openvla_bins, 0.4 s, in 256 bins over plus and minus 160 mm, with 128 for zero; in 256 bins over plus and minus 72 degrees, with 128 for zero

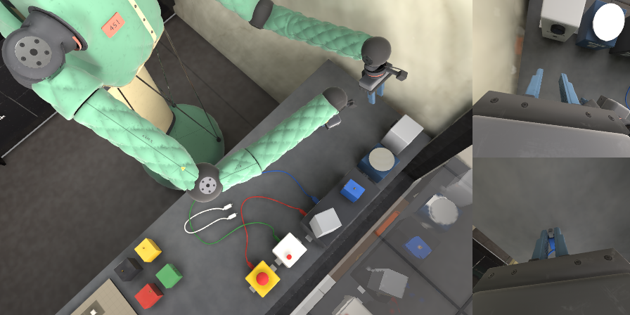R 330 -138 1365, 6 24 97, 42 88 -24, 13. L 491 -215 1249, 32 52 79, -72 67 -15, 33. Base. Camera 1336, -9 -31 -95

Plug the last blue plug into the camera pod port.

147 120 102 160 126 151 0 128 128 128 128 128 128 99 128 128 128
